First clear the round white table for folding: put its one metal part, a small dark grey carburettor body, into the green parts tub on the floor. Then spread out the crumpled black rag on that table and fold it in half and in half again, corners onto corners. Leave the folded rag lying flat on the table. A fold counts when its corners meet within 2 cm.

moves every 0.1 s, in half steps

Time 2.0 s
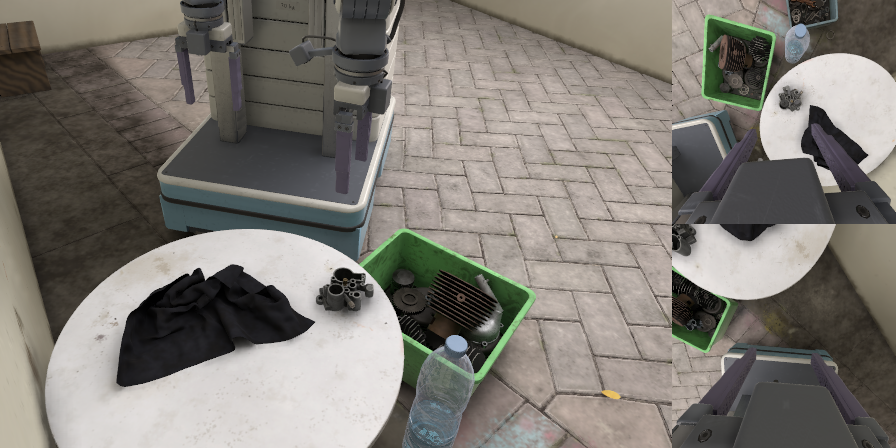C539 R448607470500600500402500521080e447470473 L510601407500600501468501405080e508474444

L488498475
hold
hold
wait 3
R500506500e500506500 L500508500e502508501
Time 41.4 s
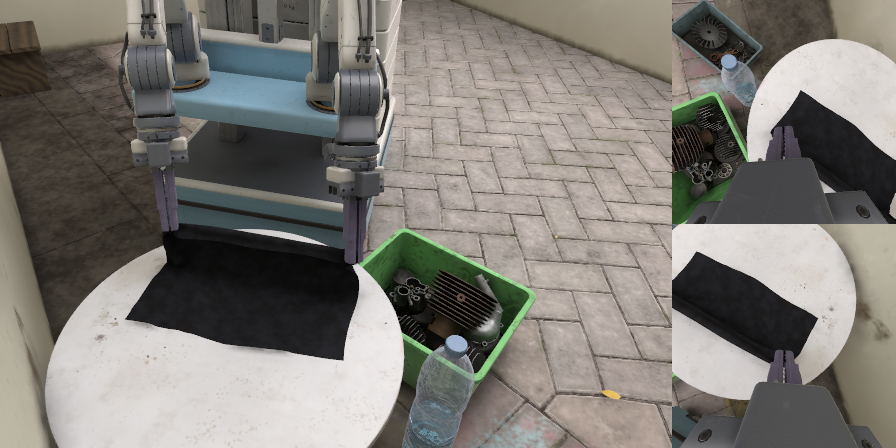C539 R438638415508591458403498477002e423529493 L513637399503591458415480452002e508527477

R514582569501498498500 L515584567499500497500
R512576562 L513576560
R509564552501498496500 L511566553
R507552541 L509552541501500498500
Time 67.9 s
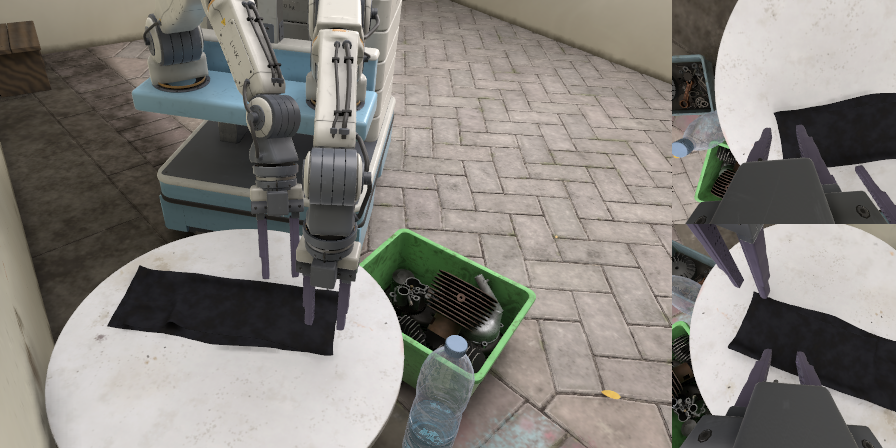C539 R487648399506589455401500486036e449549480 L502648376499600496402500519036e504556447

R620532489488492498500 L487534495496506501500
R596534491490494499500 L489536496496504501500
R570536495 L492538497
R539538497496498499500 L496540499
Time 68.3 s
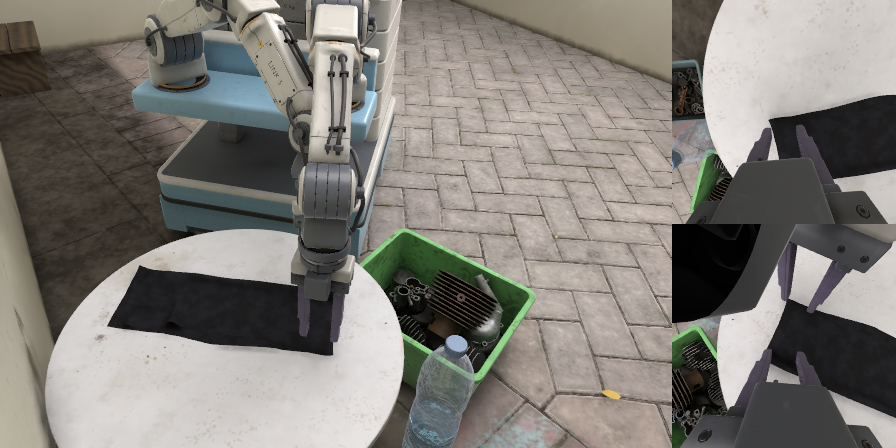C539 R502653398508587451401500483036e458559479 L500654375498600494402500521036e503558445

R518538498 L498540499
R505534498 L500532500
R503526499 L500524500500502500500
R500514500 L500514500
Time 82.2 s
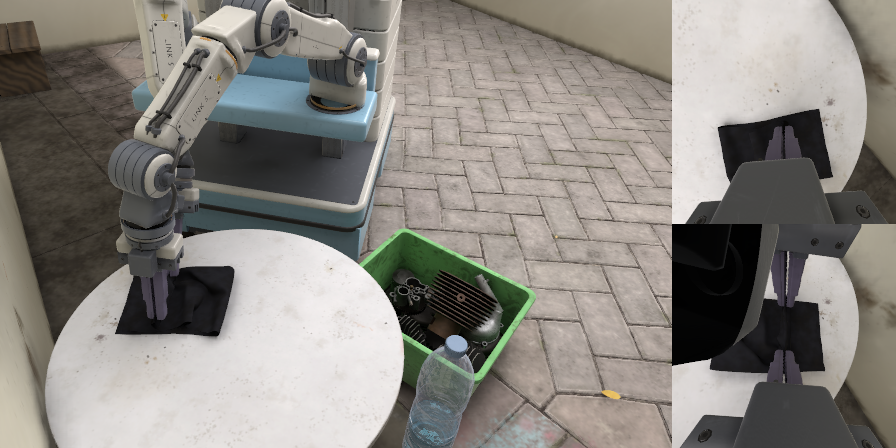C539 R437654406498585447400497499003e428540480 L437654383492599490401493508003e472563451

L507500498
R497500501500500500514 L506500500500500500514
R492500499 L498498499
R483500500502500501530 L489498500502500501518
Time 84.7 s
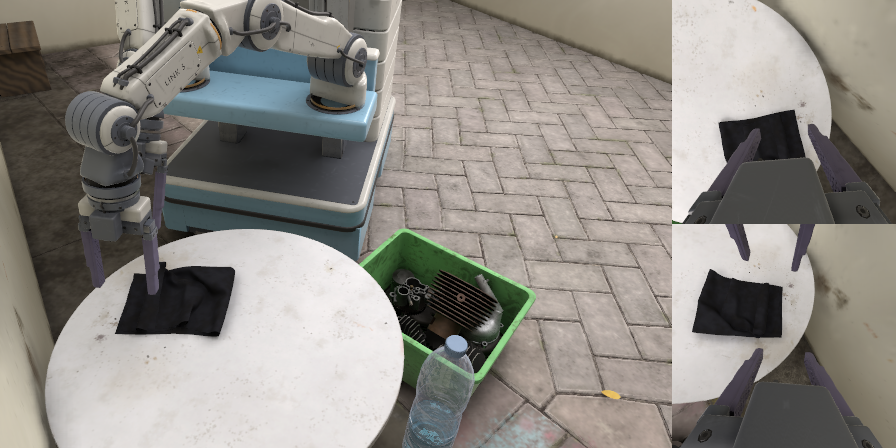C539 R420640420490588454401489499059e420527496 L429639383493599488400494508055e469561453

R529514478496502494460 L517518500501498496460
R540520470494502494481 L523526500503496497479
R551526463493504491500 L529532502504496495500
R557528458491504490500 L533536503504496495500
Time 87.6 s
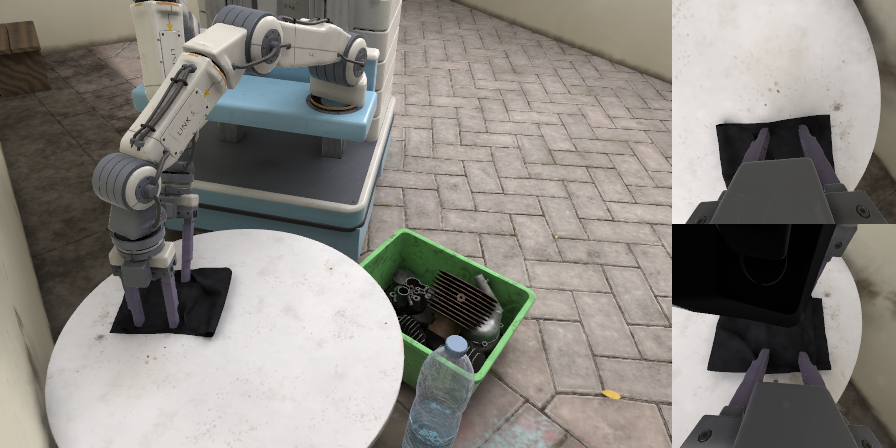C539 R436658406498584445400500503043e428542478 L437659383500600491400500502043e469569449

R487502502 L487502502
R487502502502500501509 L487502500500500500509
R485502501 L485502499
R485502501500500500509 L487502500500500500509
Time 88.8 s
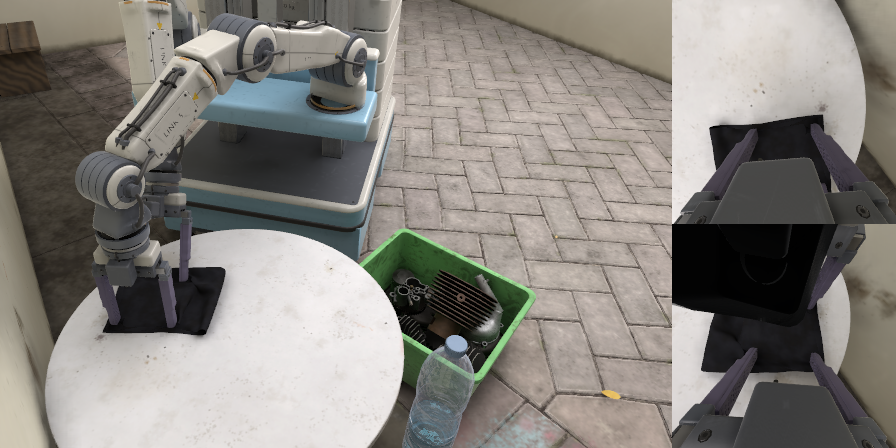C539 R430657407498584446400500503078e425541478 L431658383500600492400500502078e466572449

R495452509 L498450499
R491432520 L500432500
R486418533 L500418500
R484414541 L500412500
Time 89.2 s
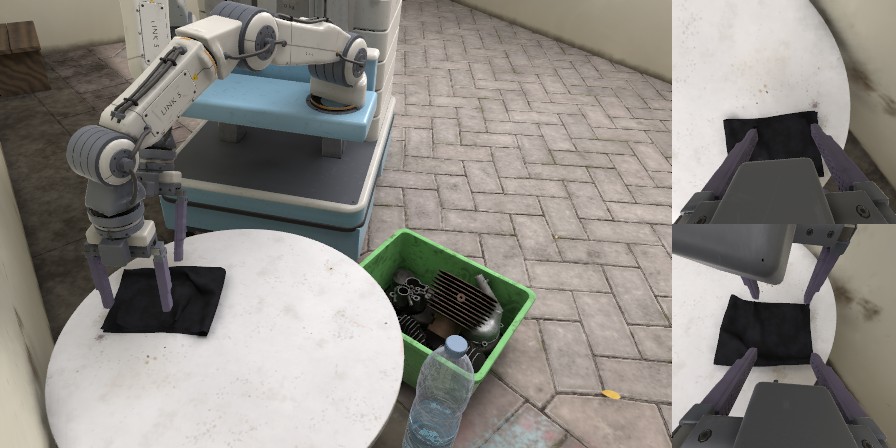C539 R429647410498584445400500503078e423535485 L431648383500600491400500502078e467568451

R486430540 L500428500
R489448532 L500446500
R493474519 L500472500
R497488509 L500486500
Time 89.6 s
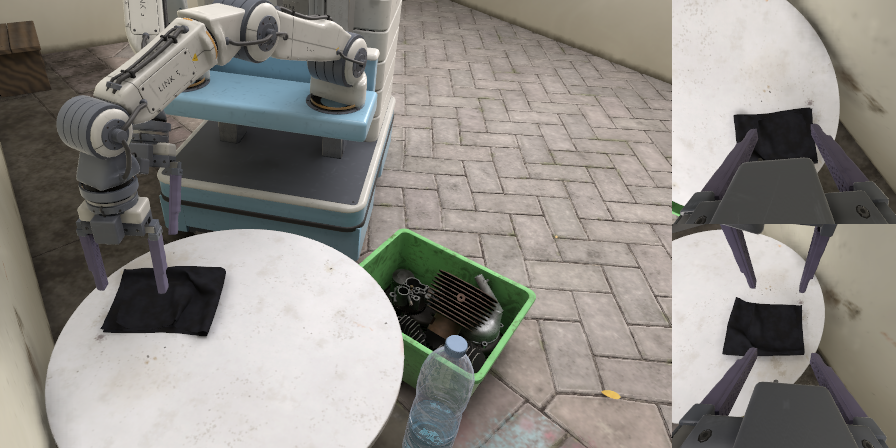C539 R427639415498584445400500503078e421528495 L431639383500600491400500502078e467565452

hold
hold
hold
hold
L506506500500498500460
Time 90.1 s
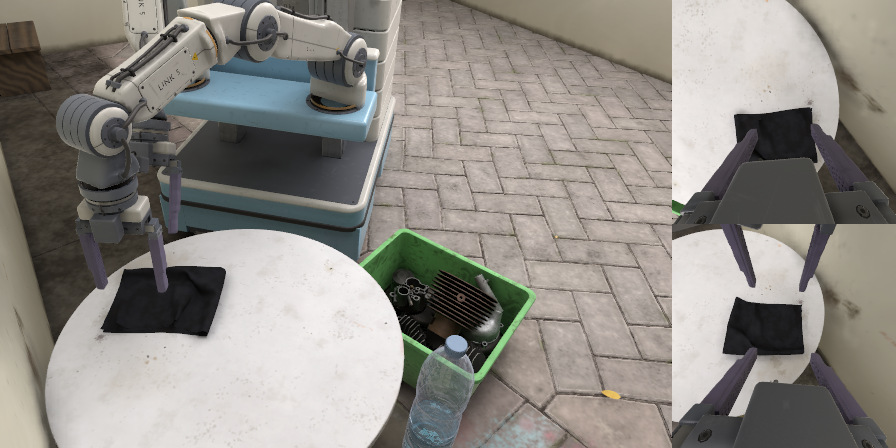C539 R427638415498584445400500503078e421528495 L431639383500600491400500502078e467565452

L515512501502498501460
L527524503504494499460
L539534505508492501489
L547544506509490499500
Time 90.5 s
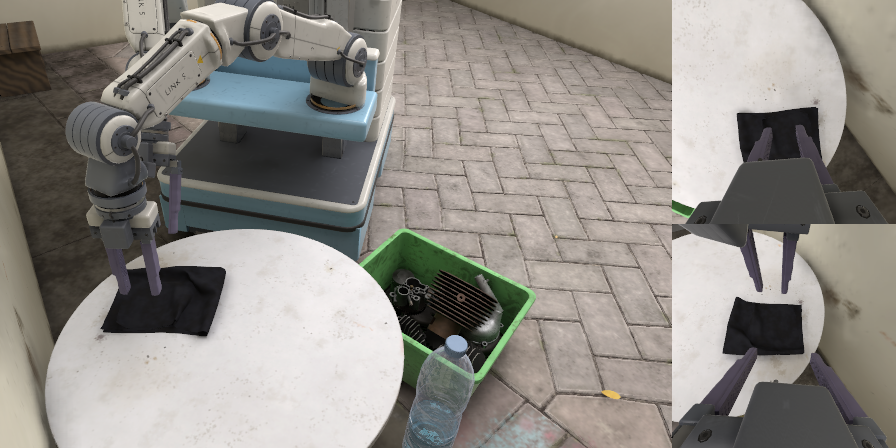C539 R427638415498584445400500503078e421528495 L434641384500600493400500500034e469564451

L551548505511488500500
L547548506508490501500
L541548504508490501500
L528544504
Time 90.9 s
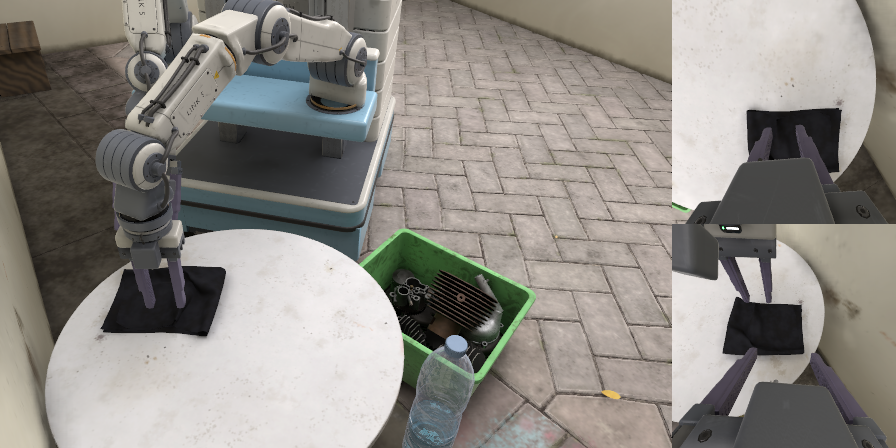C539 R427638415498584445400500503078e421528495 L442650385500600499400500494034e473565449

L516544501
L508540501
L504538501
L500528500
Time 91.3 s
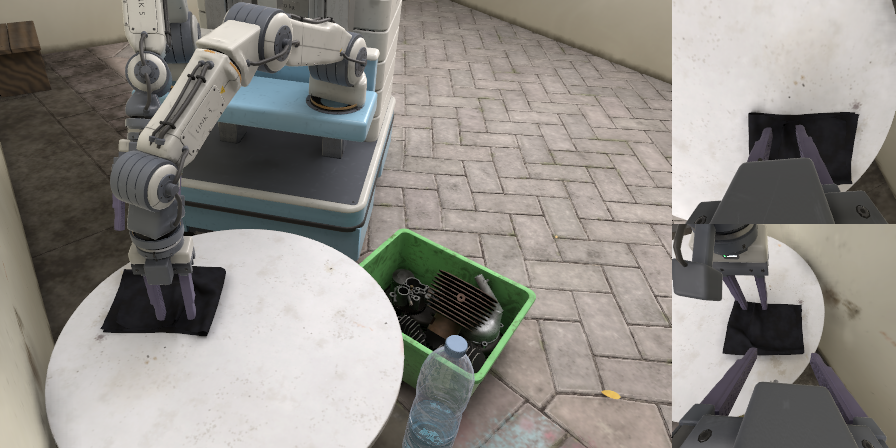C539 R427638415498584445400500503078e421528495 L444657385500600500400500492034e473568448

L500520500500498500506
hold
hold
hold
hold
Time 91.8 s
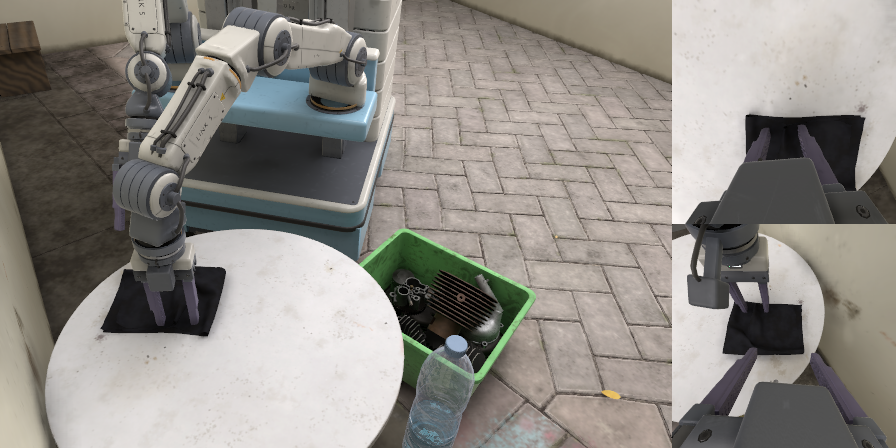C539 R427638415498584445400500503078e421528495 L444659385500600500400500491040e473569447

hold
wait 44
L500500500500500500505
hold
L500500500500500500507
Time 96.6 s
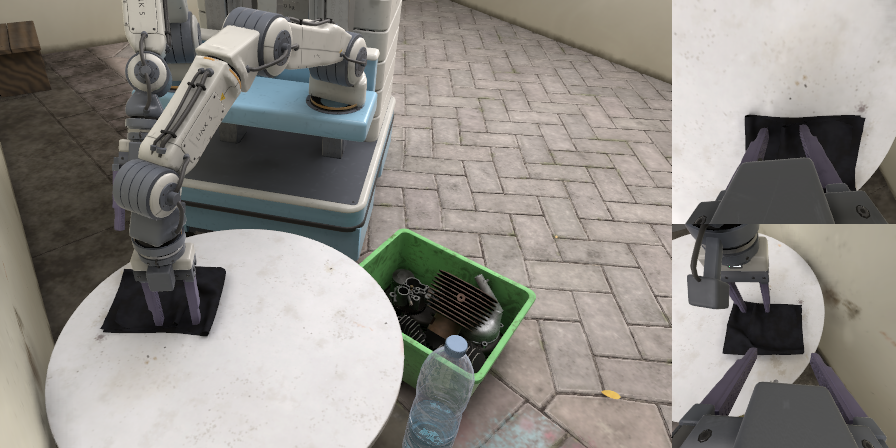C539 R427638415498584445400500503078e421528495 L444659385500600500400500491052e473569447

hold
L500500500500500500507
hold
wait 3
L500496500
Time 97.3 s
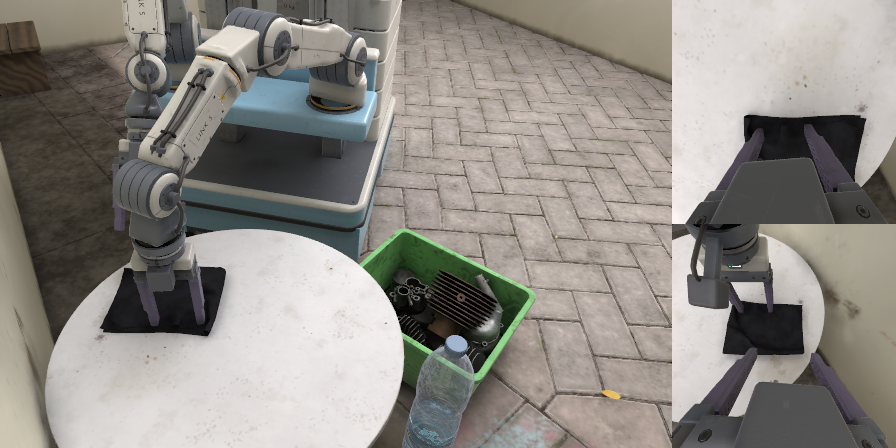C539 R427638415498584445400500503078e421528495 L444659385500600500400500491059e473569447

L498490499
L494478500500502500500
L485464499498504499500
L473448497496506501500
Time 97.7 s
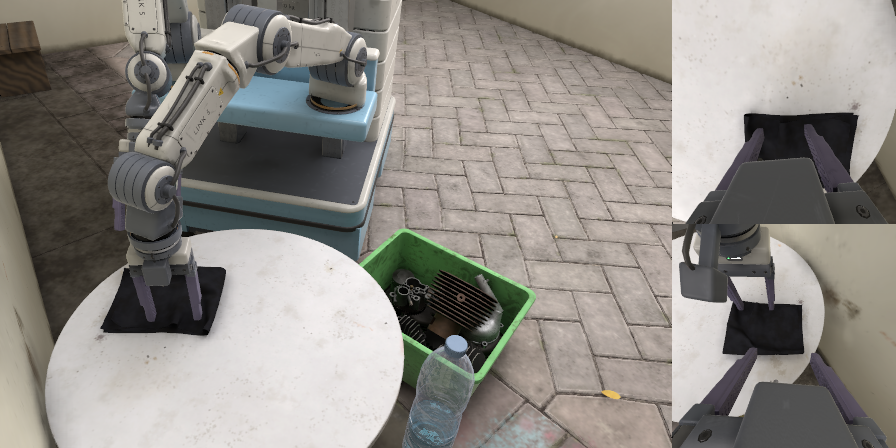C539 R427638415498584445400500503078e421528495 L443655385500600500400500493059e473568448

L461434495494508500500
L455428495492510499500
L453428494492512499500
L459440496492510499500
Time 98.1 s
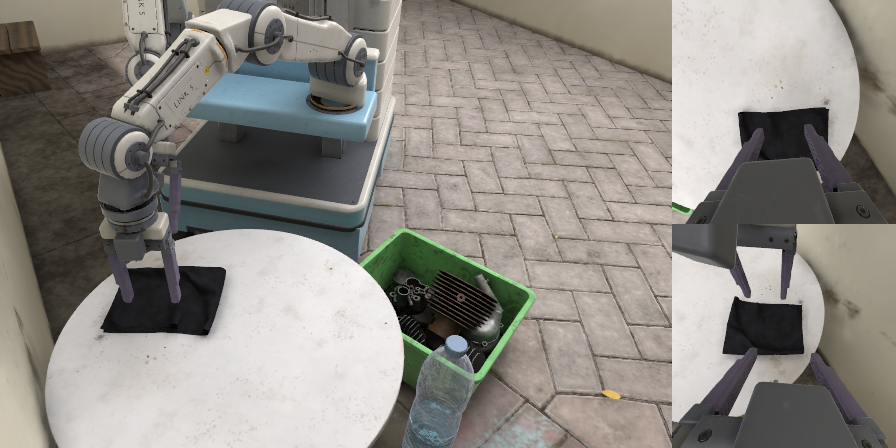C539 R427638415498584445400500503078e421528495 L436644384500600495400500498059e470565450

L470456496
L482474498
hold
hold
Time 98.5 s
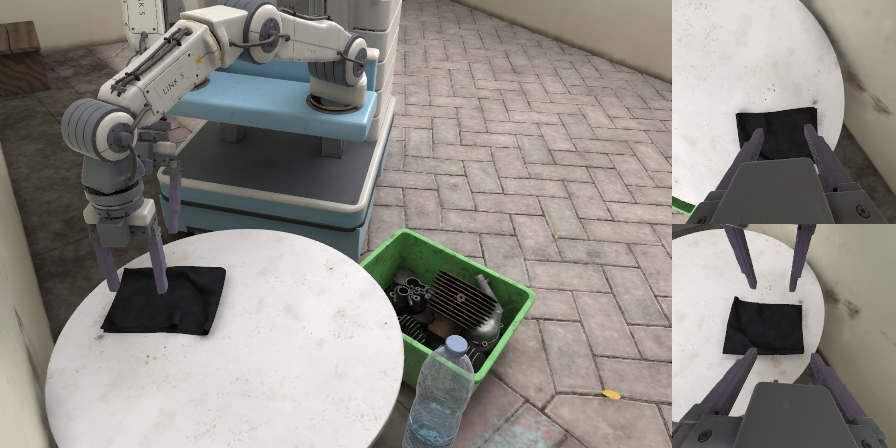C539 R427638415498584445400500503078e421528495 L433640383500600493400500500059e468565451

hold
hold
L508506501500502500460
L520512498502502501460
L537524496503504503460
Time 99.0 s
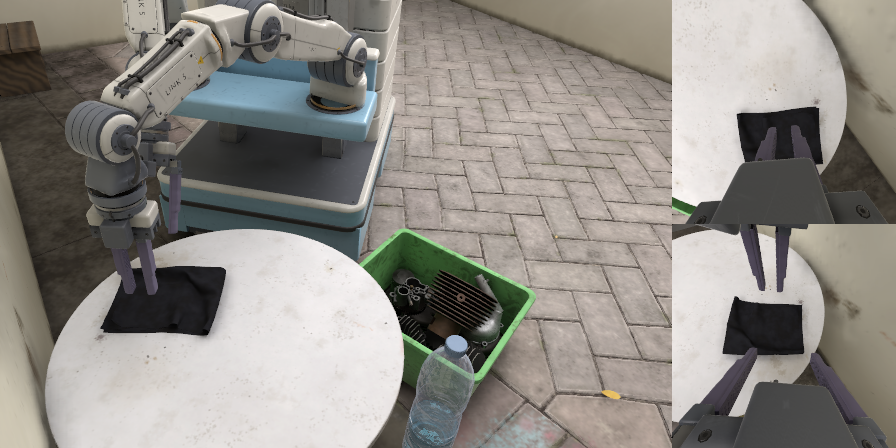C539 R427638415498584445400500503078e421528495 L435641383500600494400500501019e469565451

L553534493505504504488
L566542493507504505500
L570546493509504503500
L564546493
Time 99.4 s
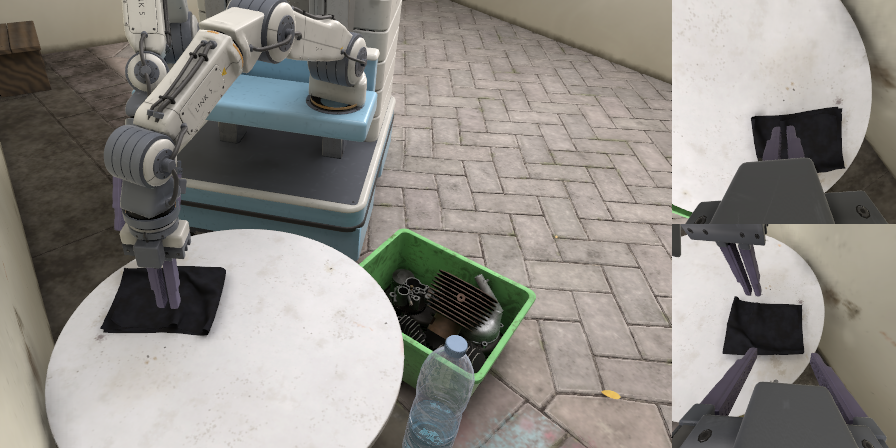C539 R427638415498584445400500503078e421528495 L445647382497600498400497503008e474564449

L553548493508502503500
L535544495
L520544498
L508538501
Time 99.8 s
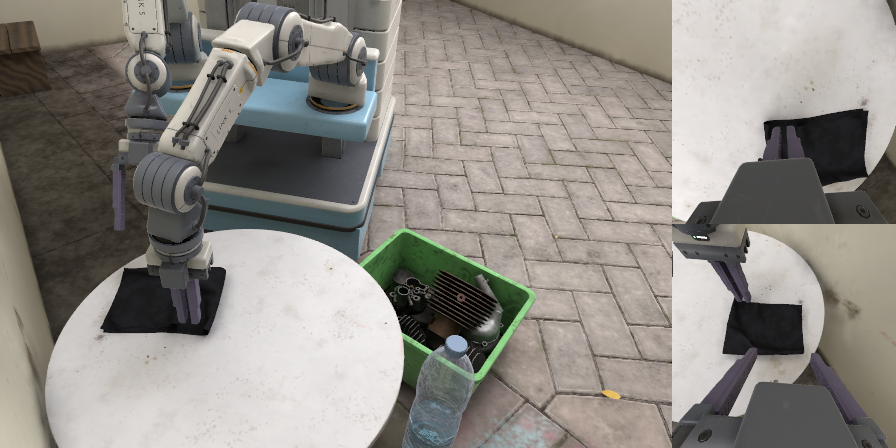C539 R427638415498584445400500503078e421528495 L450654382496600500400496504008e478566446

L502536501
L500526500
L498516499500500500508
L496508499
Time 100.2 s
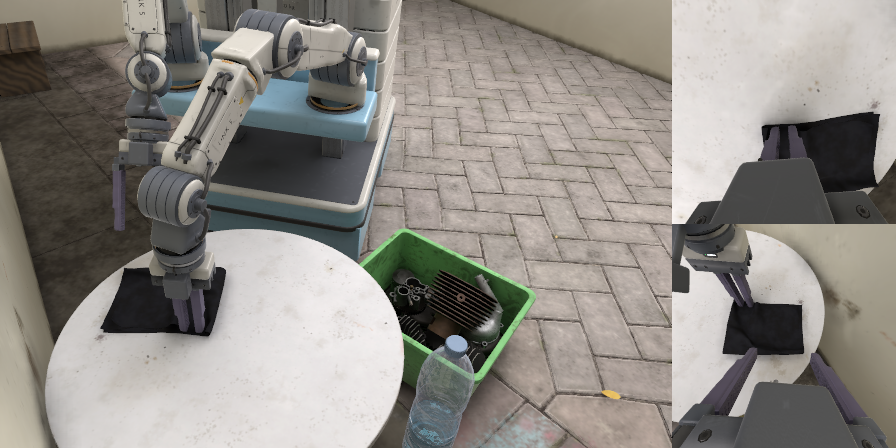C539 R427638415498584445400500503078e421528495 L451659382496600500400496504016e477569445

L494502500500500500512
L491500501
L489500500500500500509
L487500500
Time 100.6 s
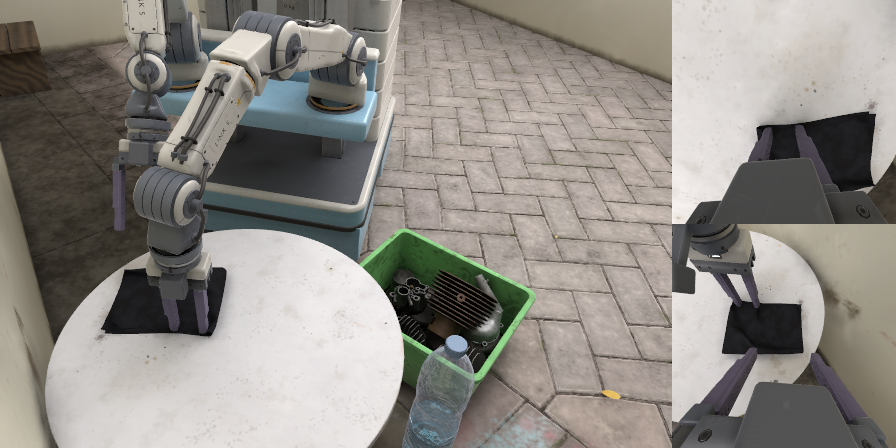C539 R427638415498584445400500503078e421528495 L449659382496600501400496504033e477569445

L487500500500500500508
L487500502
L489500502500500500508
L487500502
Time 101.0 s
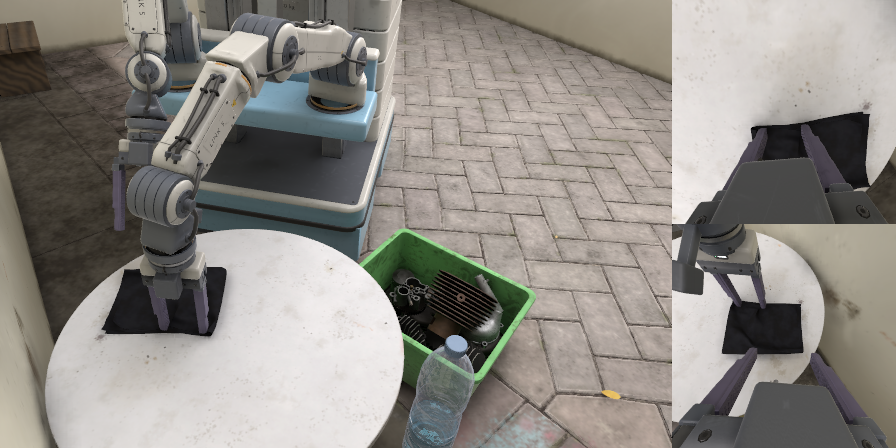C539 R427638415498584445400500503078e421528495 L447659382497600501400497504049e476570445

L487500500500500500508
L487500500
L487500500500500500509
L487500500
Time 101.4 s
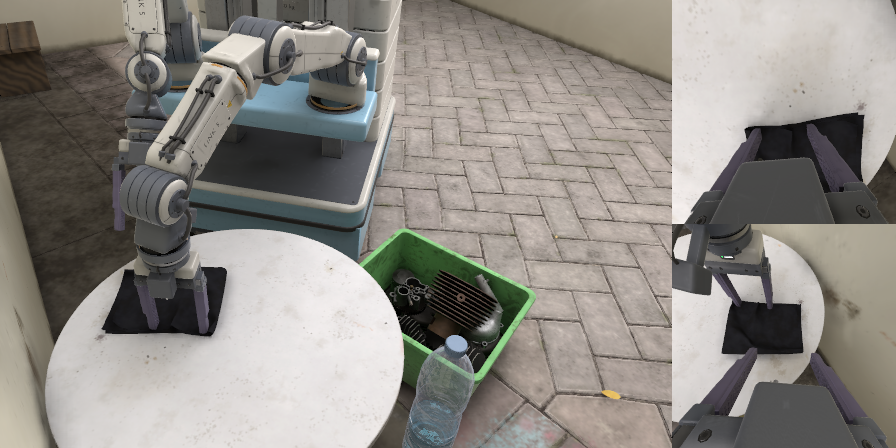C539 R427638415498584445400500503078e421528495 L445659382497600501400497504066e475571445

L489500500
L491500501
L493500502
L494494500
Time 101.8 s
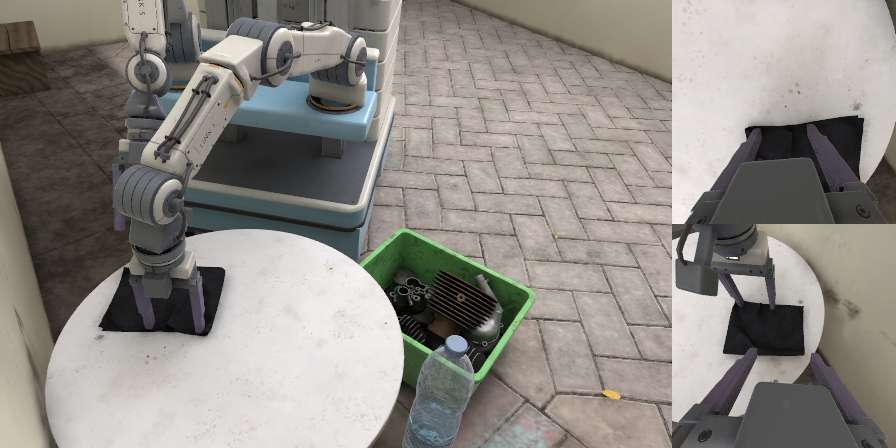C539 R427638415498584445400500503078e421528495 L444659382497600501400497504066e474572445

L496488501
L491474501498500499500
L487460502
L473446503494498498500
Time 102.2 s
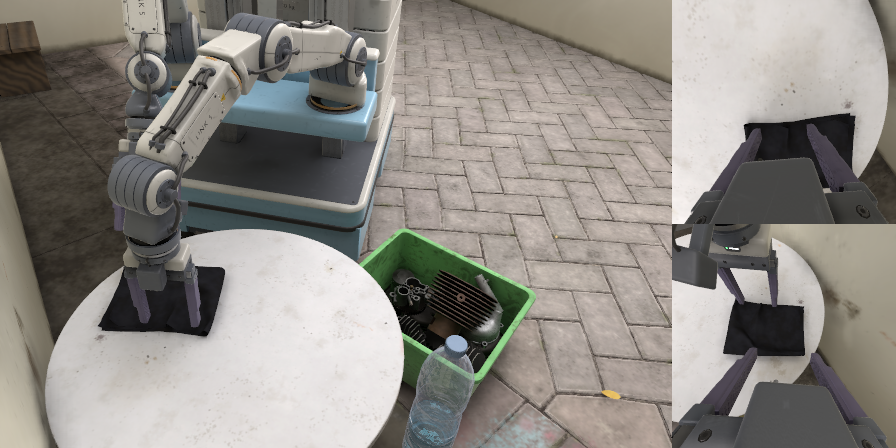C539 R427638415498584445400500503078e421528495 L442655382497600500400497504066e473571446

L462436506492496497500
L453430507491496497500
L455432508491496497500
L459444507492496497500
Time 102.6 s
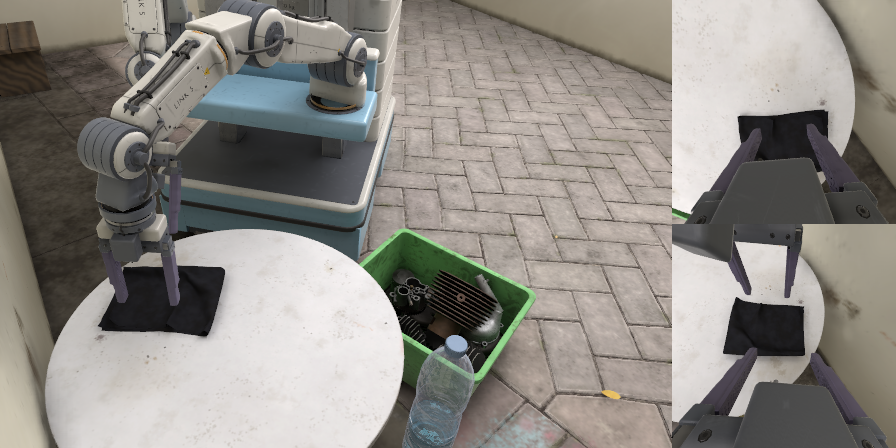C539 R427638415498584445400500503078e421528495 L435644383499600495400499502066e470566450

L470458507
hold
L493488502
hold
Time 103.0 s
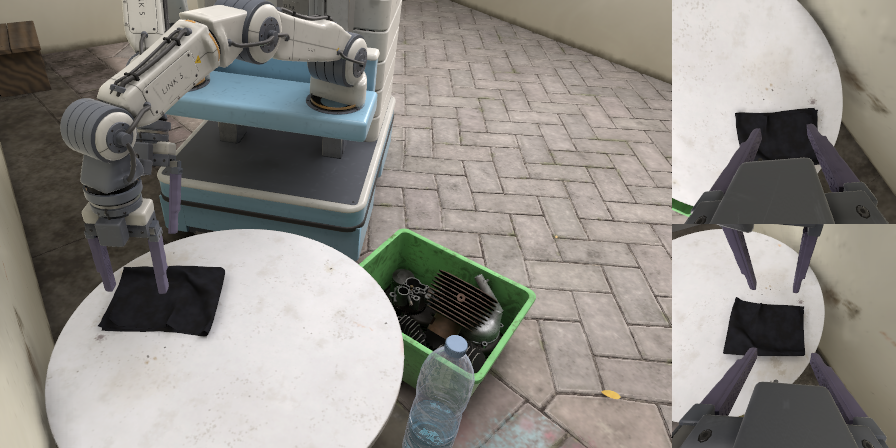C539 R427638415498584445400500503078e421528495 L432640384499600493400499501066e468565451

hold
hold
L499500497498510499512
L498502495496520499500
L497502490494540500500
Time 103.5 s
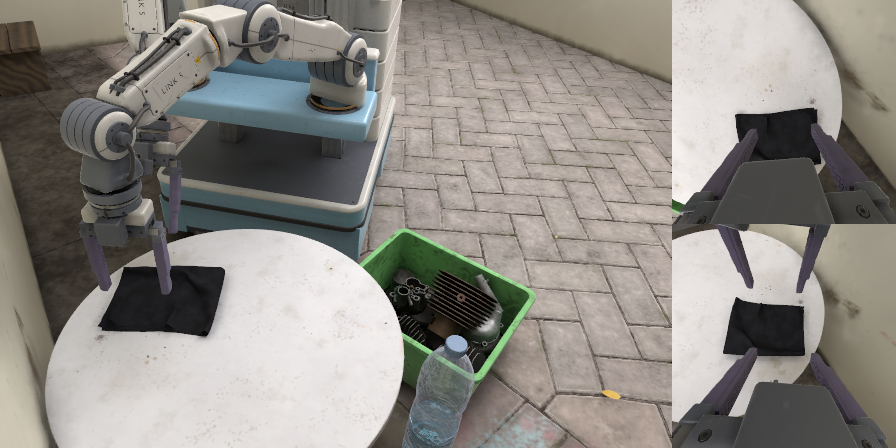C539 R427638415498584445400500503078e421528495 L432640383499600493400500505078e468565451

L496504486493556502500
L497504484490570503500
L495506483490578503500
L495504483488582504500
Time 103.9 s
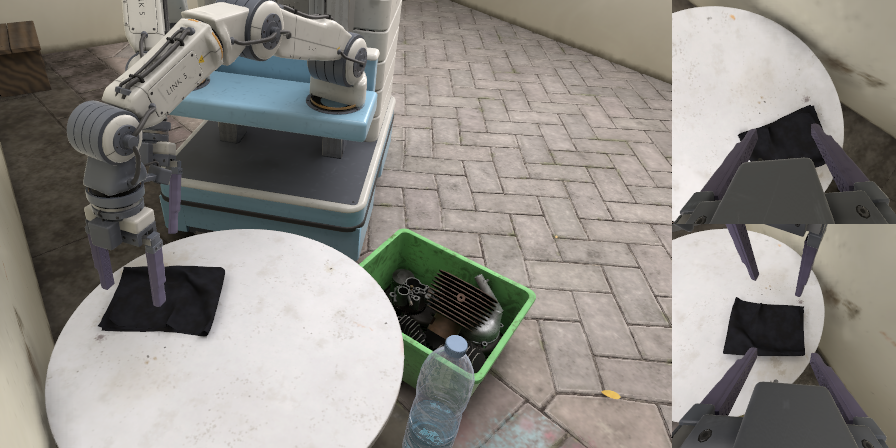C539 R427638415498584445400500503078e421528495 L431641381495599489408500539078e469564451

L496504482488582504500
L495504483488582504500
L495504483489582502500
L493506483489582502500
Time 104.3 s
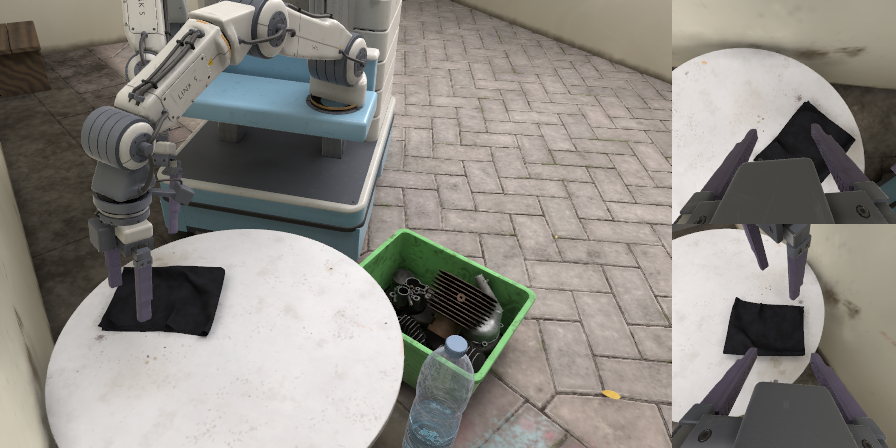C539 R427638415498584445400500503078e421528495 L431641378487598487435502576078e471563451

L494506481487582502500
L494508481484580503500
L495510479482580502500
L495512477480580502500
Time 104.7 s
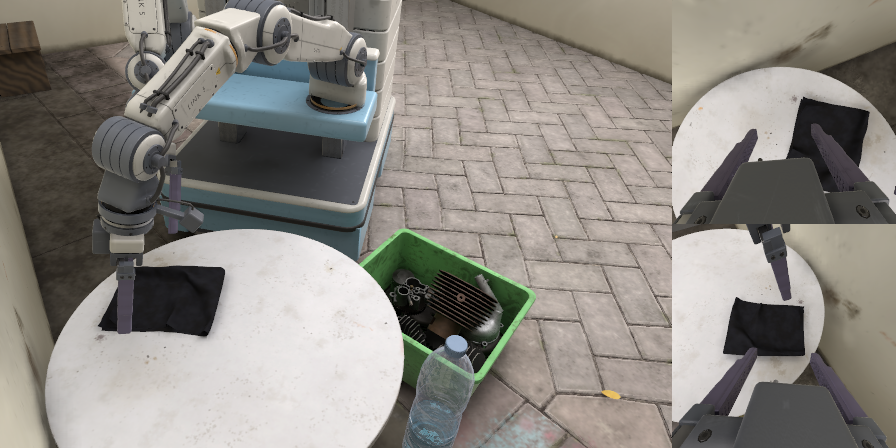C539 R427638415498584445400500503078e421528495 L430643375480597487474508596078e473565449

L496512475478580501500
L495512477476580502500
L495514477476580502500
L495512477476578502500
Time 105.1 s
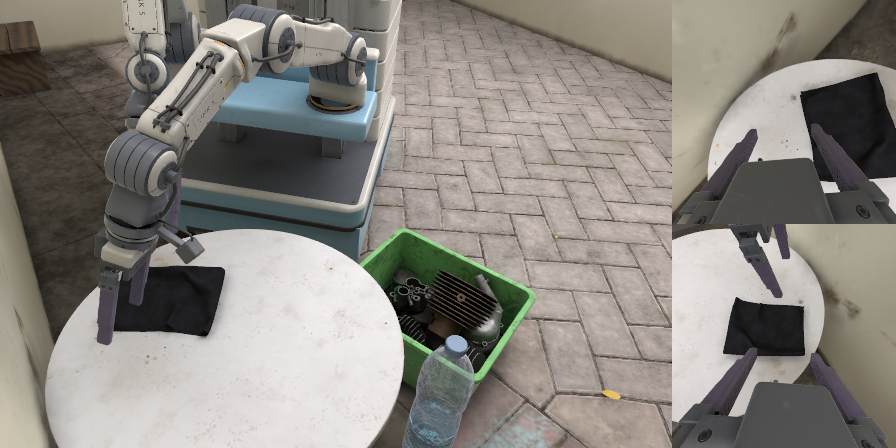C539 R427638415498584445400500503078e421528495 L429645372473595485518520596078e475568447

L493512477476578502500
L495512479477576500500
L494512481478574501500
L497510484483560500500
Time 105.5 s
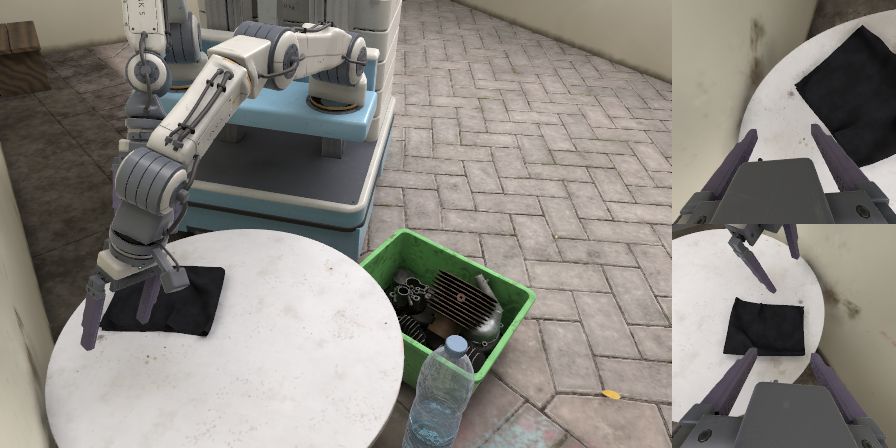C539 R427638415498584445400500503078e421528495 L428647368466593487556531577078e476574444

L498508487487544502500
L498504493491526501500
hold
hold
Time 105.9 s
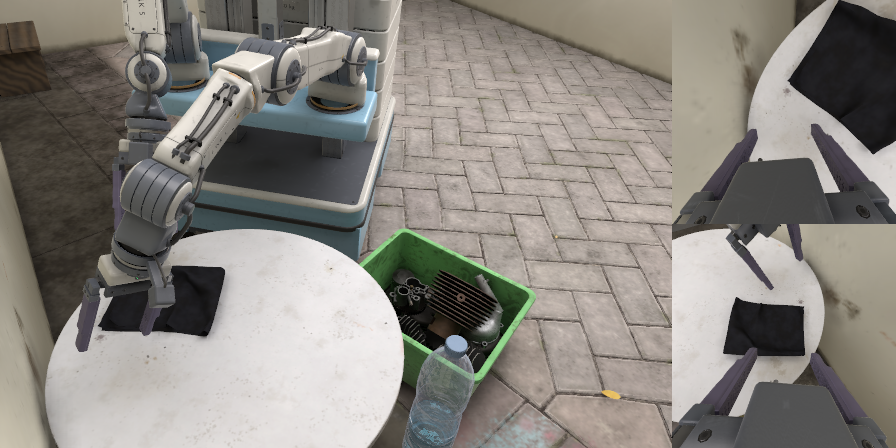C539 R427638415498584445400500503078e421528495 L428648366463592488570536562078e477578442

hold
hold
L504502506499506496485
L508504513499516491500
L517506525500532483500
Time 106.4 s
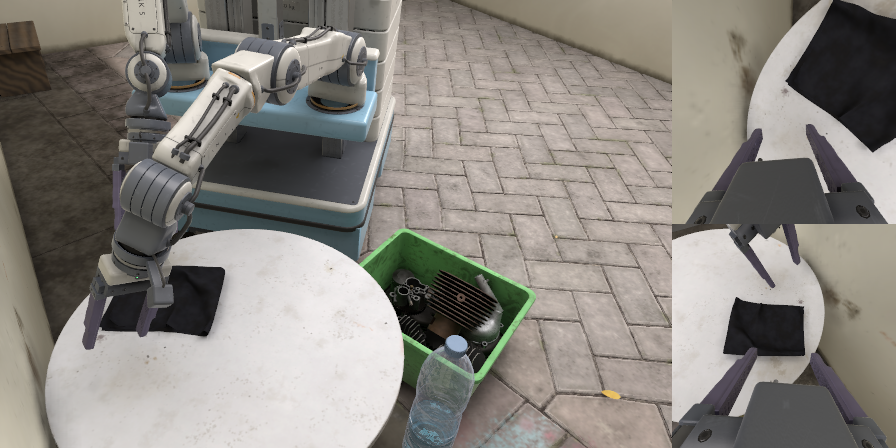C539 R427638415498584445400500503078e421528495 L428648367464593489572535559063e477578442

L525510536498544474500
L531512545499554468500
L535512550497560465500
L538512549499562466500
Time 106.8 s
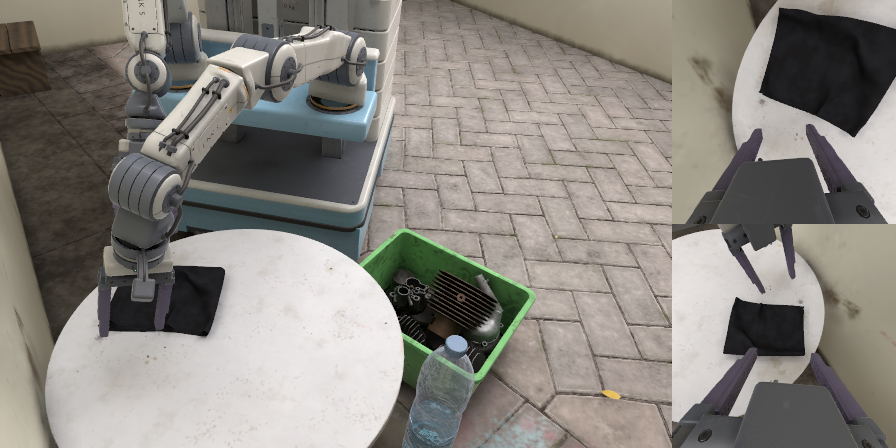C539 R427638415498584445400500503078e421528495 L433650374477597496590523537063e475577443

L536512549499562466500
L534514543499556468500
L529516538497550471500
L522522529499534478500
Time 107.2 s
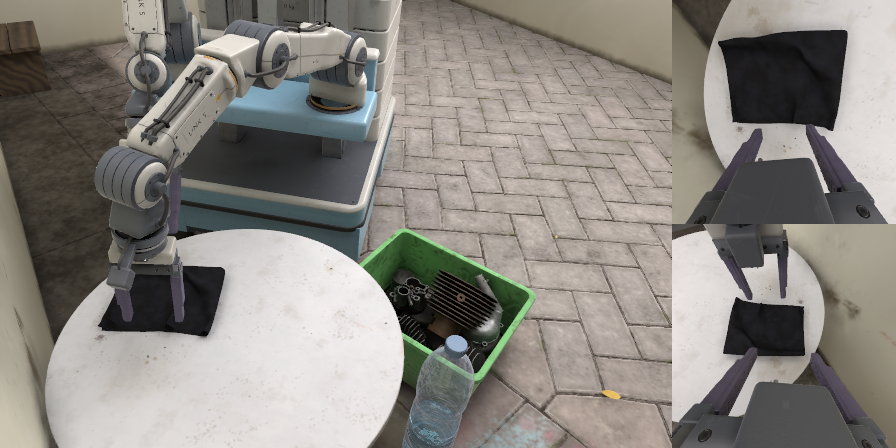C539 R427638415498584445400500503078e421528495 L438652381494600500600506505063e472572446

L512528519500520487500
L507532511
L502532507501504498500
L501524504
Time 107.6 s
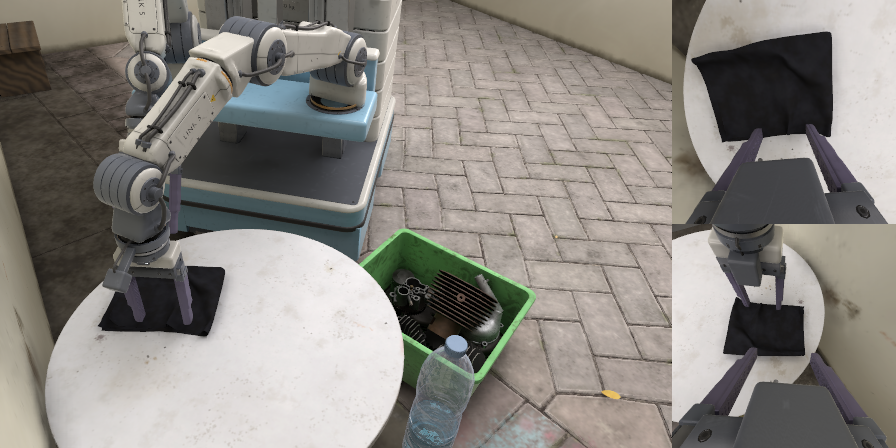C539 R427638415498584445400500503078e421528495 L440657383500600500600500496063e471572447

L499516502500500500505
L497508501
L496504499500498500504
L494502498500496500500
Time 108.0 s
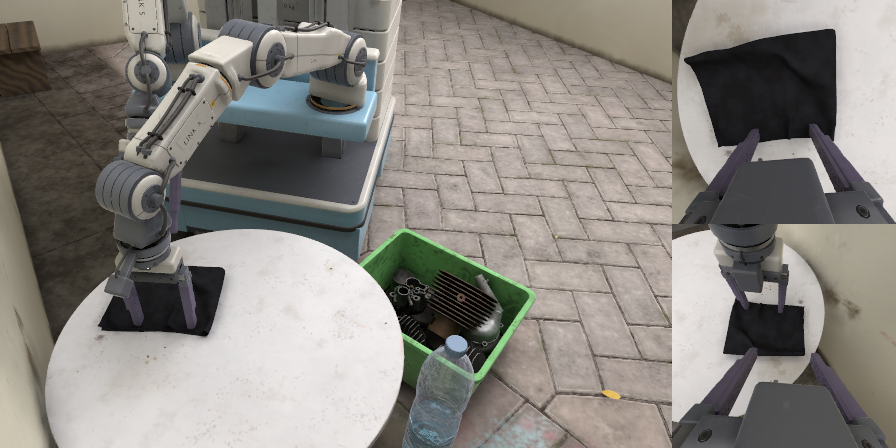C539 R427638415498584445400500503078e421528495 L440659384500600500600500496072e470573447

L494500498500496500506
L492500499500496500500
L492500499500496500500
hold
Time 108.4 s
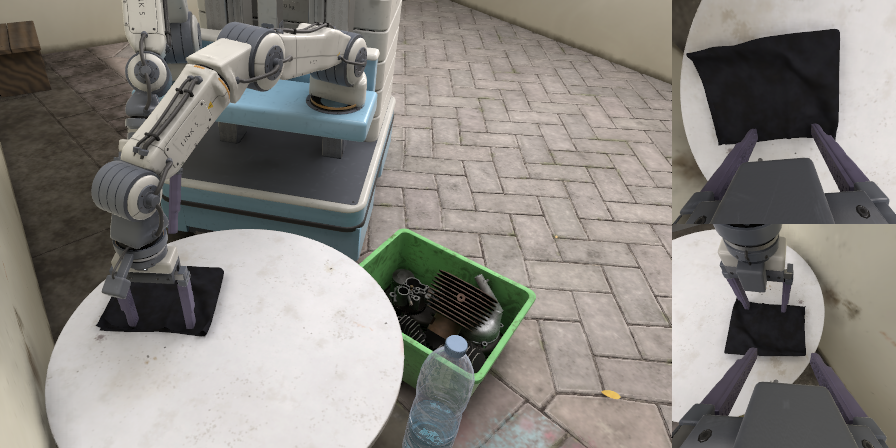C539 R427638415498584445400500503078e421528495 L438659383500600500600500498078e470574446

hold
L498498499
L498494499
L498486499500498500500
L497478497499496502500
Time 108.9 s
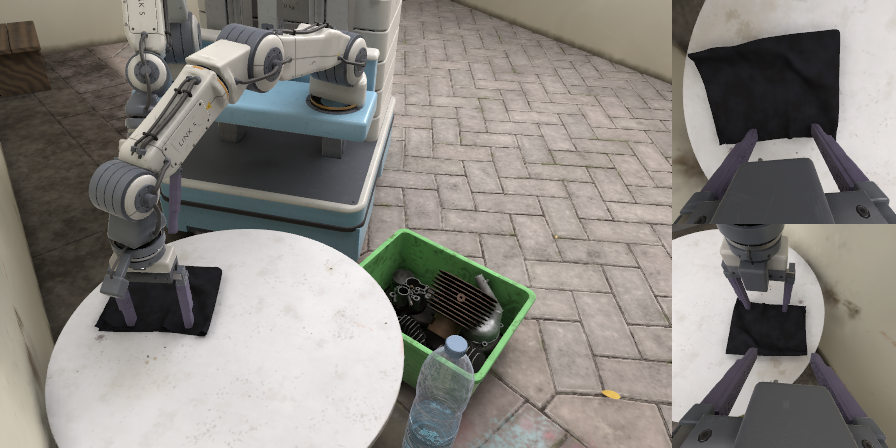C539 R427638415498584445400500503078e421528495 L438658383500600500600500499078e469575446

L493472489499486508500
L486472478501474515500
L480474466502458524500
L473478457502448530500
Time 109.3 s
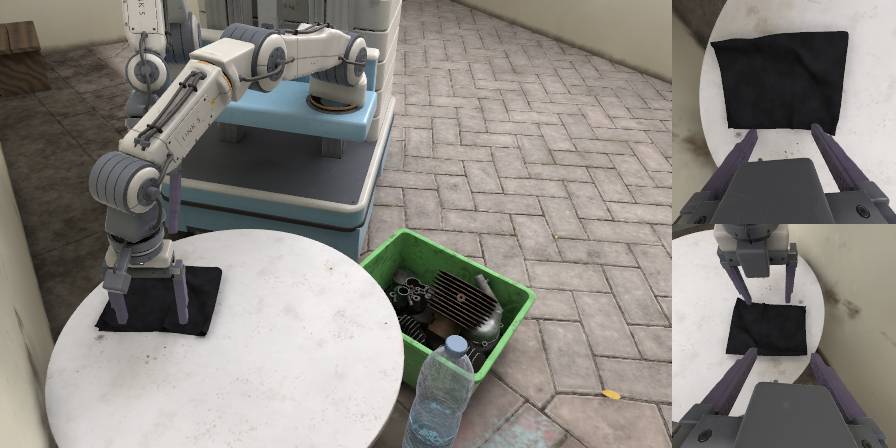C539 R427638415498584445400500503078e421528495 L436654381493600500599507511078e471575446

L470478452501442534500
L469478449502440537500
L469478449500440536500
L471478450501442534500
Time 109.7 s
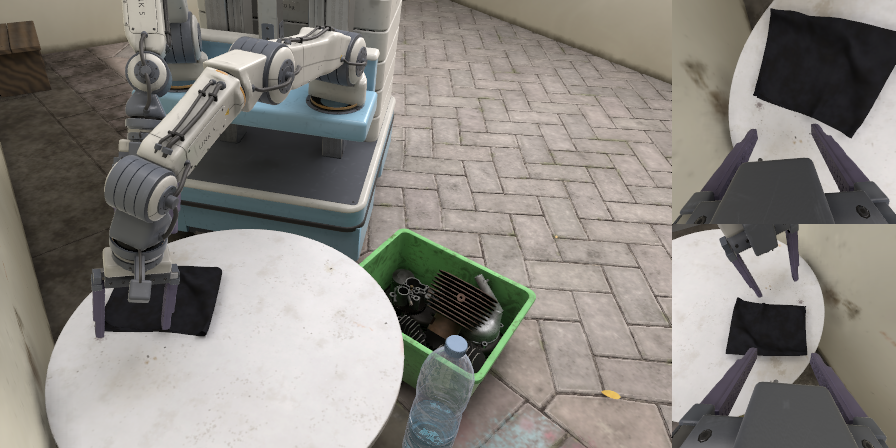C539 R427638415498584445400500503078e421528495 L431650373475597495587525543078e475578443

L477482458500454530500
L483486469501466522500
L490492480500480513500
hold
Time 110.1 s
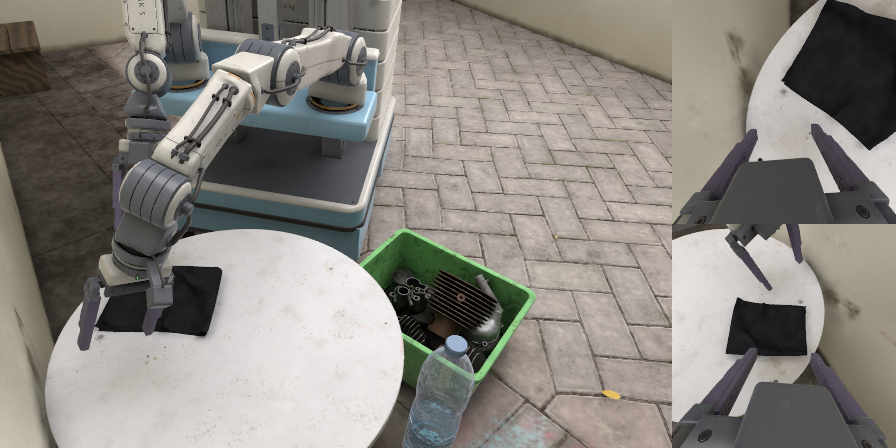C539 R427638415498584445400500503078e421528495 L428648367464593489571535561078e477579442

L497498497
hold
hold
hold
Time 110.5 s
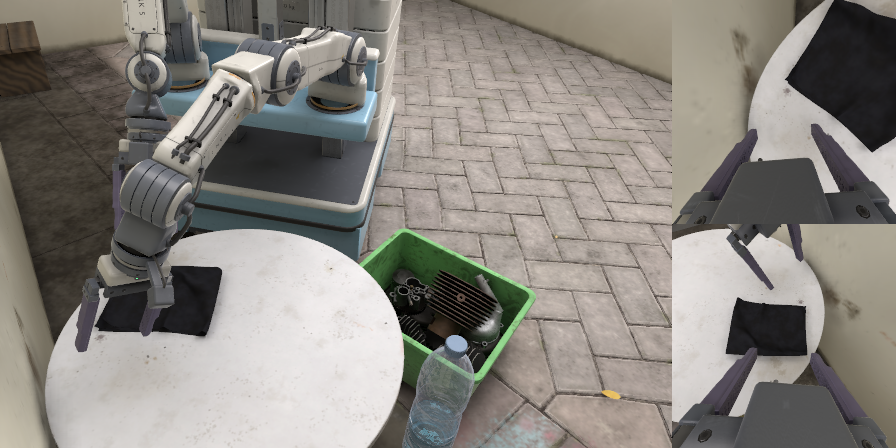C539 R427638415498584445400500503078e421528495 L428648366463592488570536562078e477578442

R500498506502502501500 L498500512503494499488
R498498512504502499500 L494500523506484496500
R498496523506504500500 L488500547510468489500
R498496531509504499500 L481500566514454484500
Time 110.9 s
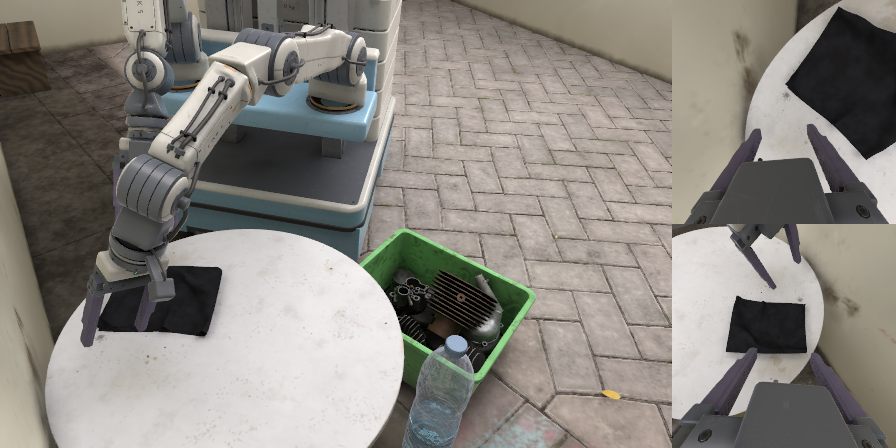C539 R427638416498585447400500504078e421527496 L427648369466593488566533568066e475574444

R499494540513506498500 L478502581518444479500
R497494544513506498500 L477502589521440478500
R499496546515506499500 L478502594521438478500
R501496547513504498500 L477502596521436478500
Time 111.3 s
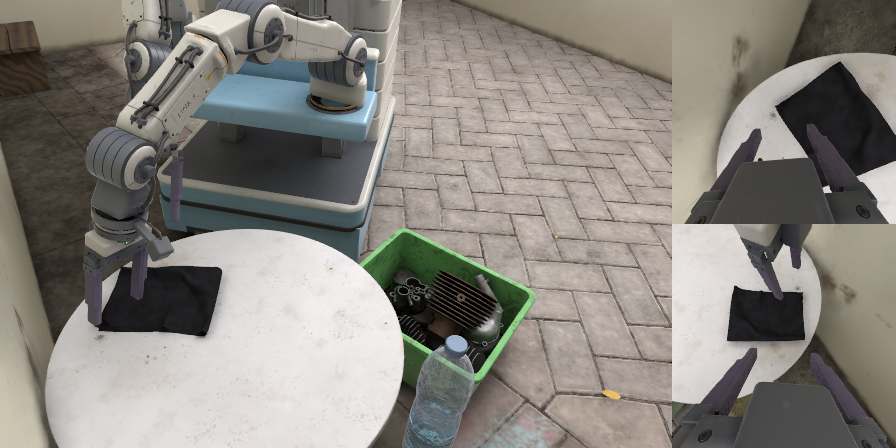C539 R426637423496588452400500508078e421525500 L423648383481598489544518588066e469564451

R499496546515504499500 L477504591521438478500
R499494546513506498500 L475506584520442479500
R498496542513506498500 L476514568516448484500
R498496535511506500500 L479520554511456487500
